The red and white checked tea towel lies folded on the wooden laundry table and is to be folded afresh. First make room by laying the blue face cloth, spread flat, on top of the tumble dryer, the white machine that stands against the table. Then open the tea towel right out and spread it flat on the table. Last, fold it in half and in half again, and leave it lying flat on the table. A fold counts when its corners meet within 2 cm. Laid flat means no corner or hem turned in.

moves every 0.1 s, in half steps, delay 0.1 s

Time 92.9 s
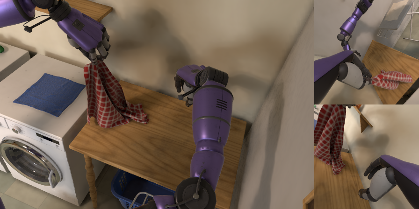C545 R553728501507598519465484592065t526536718i537628719m507627719r478629713l452632691e541685339 L443690512515591538414494550000t526434719i536409721m506410720r478412712l452408691e295655476

R447570528491496505500 L474542464489500506500e499530514
R450570529490496503500 L476542463489502506500e499536514
R448574530490496503500 L475544466489502506500e499538514
R446572531492496502500 L474544468489500506500
R449570527492496502500 L475542466489500506500
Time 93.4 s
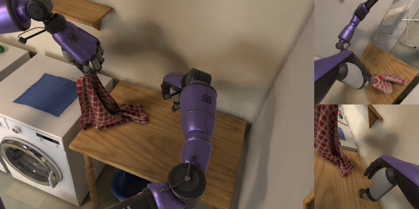C545 R539749510503600508462494592065t526536718i537628719m507627719r478629713l452632691e537689352 L436703502512594531414494551000t526433719i536409721m506410720r478412712l452408691e287659481

R452564525493498504500e465530580 L477538465488500504500
R456558523495498503500e465524575 L478536471491500505500
R468540517496498502500e468524560 L482526480493502504500
R480524509 L490514485
R491508500502500499500 L495506491
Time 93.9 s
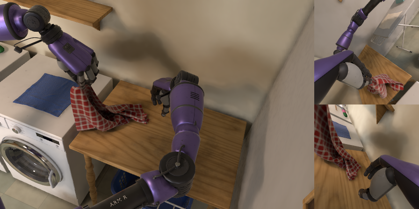C545 R528765516500600499459501591065t526536718i537628719m507627719r478629713l452632691e531693366 L430713494510596525414496551000t526433719i536409721m506410720r478412712l452408691e281664484

R496496497502500499500
hold
hold
hold
R501498497
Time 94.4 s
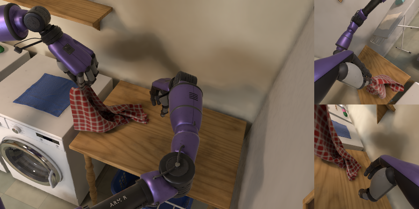C545 R527766516500600500459500591065t526536718i537628719m507627719r478629713l452632691e531694366 L430713494510597524414496552000t526433719i536409721m506410720r478412712l452408691e281665485

hold
hold
hold
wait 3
R490500507500502500500t500506500i499495500m500495500r500494500l500495500 L496498497
R482508521500504500500 L494498497
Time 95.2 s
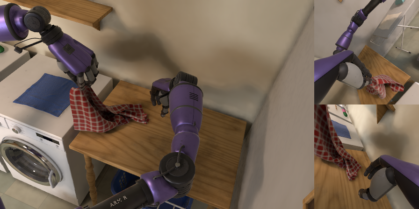C545 R527766516500600500459500591065t526536718i537628719m507627719r478629713l452632691e531694366 L430713494510597524414496552000t526433719i536409721m506410720r478412712l452408691e281665485

R466518538500506500500t500506500i500495500m500495500r500494500l500495500 L492500498
R454524554501510497500t500504500i500495500m500496500r500496500l500496500 L490500498
R445528563501512497500t500503499i500499500m500499500 L489500497
R441530568503512496500t501509498i500496499m500497499l500498500e438520587 L486498496
R441530568504512498500t500501500i500499500m500499500e433520588 L486500496
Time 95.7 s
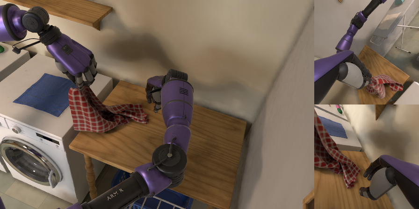C545 R518771528499600498466501594050t526544718i537620719m507620719r478620713l452624691e524696377 L428714494510596524414496551000t526433719i536409721m506410720r478412712l452408691e279665485

R444528569505512497500t500498500e430522585 L488500495
R446528565505512497500t499496501e428524577 L489500497
R450526559507512496500 L490498498
R461518541506508494500 L491500496
R475510525506506494500 L495500496498500501500
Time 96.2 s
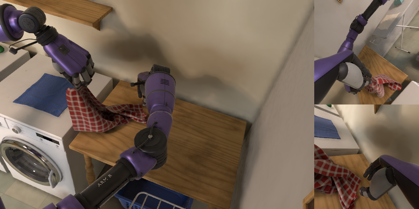C545 R503780547498600497477502597048t526545718i537619719m507619719r478620713l452624691e509698395 L425714494510596525414496551000t526433719i536409721m506410720r478412712l452408691e275666486

R489502508 L498498496
R495498498
L500498496501500502500
hold
hold
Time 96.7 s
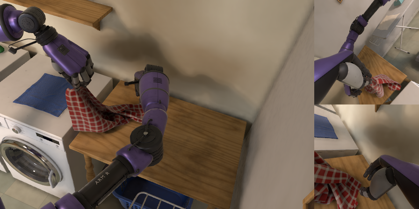C545 R500782551501600499479501598048t526545718i537619719m507619719r478620713l452624691e507698397 L425714493509597524414496552000t526433719i536409721m506410720r478412712l452408691e275666486

hold
hold
L498496496
R500498496t500497500i500503500m500503500r500503500l500503500
R492506489500502500500t500495500i500504500m500505500r500505500l500504500
R482514480500504500500t500496500m500504500
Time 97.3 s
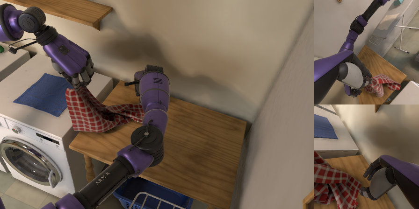C545 R500782551500600500479500598050t526544718i537620719m507620719r478620713l452624691e507698396 L425714493509597524414495551000t526433719i536409721m506410720r478412712l452408691e276666486

R474526473500506500500
R472536469500506500500
R477540474
R487538484e481532519
R496526493499500503500
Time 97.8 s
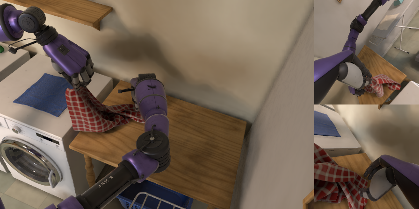C545 R494791545501600500484500599057t526540718i537623719m507624719r478625713l452628691e513698390 L425714493509597524414495552000t526433719i536409721m506410720r478412712l452408691e276666486

R498514496
R498504496
R498500496
hold
hold
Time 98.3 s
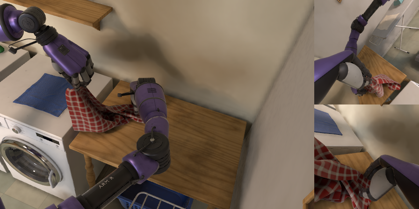C545 R494796545500600500484500599057t526540718i537623719m507624719r478625713l452628691e513700391 L425714493509597524414495551000t526433719i536409721m506410720r478412712l452408691e275666486

hold
hold
hold
R498506496
R500514496
R500512496
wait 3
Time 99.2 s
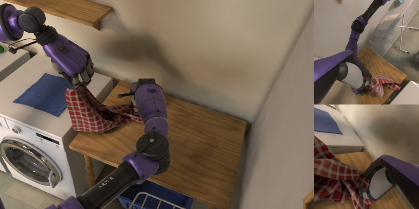C545 R494797544500600500484500599057t526541718i537623719m507624719r478625713l452628691e513701391 L424714493509597524414495551000t526433719i536409721m506410720r478412712l452408691e275666486

hold
Rt500504500i500497500m500497500r500496500l500496500
Rt500506500i500495500m500495500r500494500l500495500
Rr500494500l500495500
Rt500505500i500495500m500495500r500494500l500495500
Rt500505500i500495500m500495500r500494500l500495500
Rt500505500i500495500m500495500r500494500l500495500
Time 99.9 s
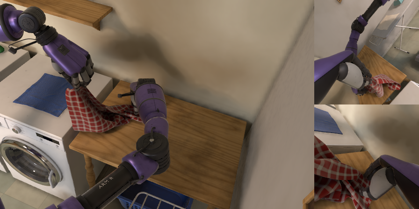C545 R494797544500600499484501599047t526545718i537618719m507618719r478617713l452621691e513701391 L424714493509597524414495551000t526433719i536409721m506410720r478412712l452408691e276666486

Rt500506500i500495500m500495500r500494500l500495500
Rt500506500i500495500m500495500r500494500l500495500
Rt500507499i500495500m500495500r500494500l500495500
Rt500507499i500495500m500495500r500494500l500495500
Rt500506500i500495500m500495500r500494500l500495500
